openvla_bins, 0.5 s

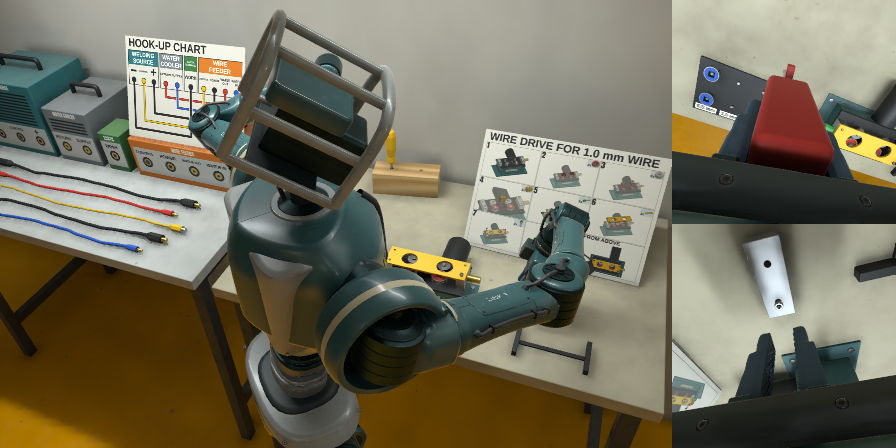R 423 132 1329, -22 66 72, -40 61 -69, 19. L -1 -168 1396, 8 77 63, 96 10 -25, 42. Base. Camera 1045, -8 -77 -63

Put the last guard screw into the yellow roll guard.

132 142 139 129 126 130 44 128 128 128 128 128 128 58 128 128 128
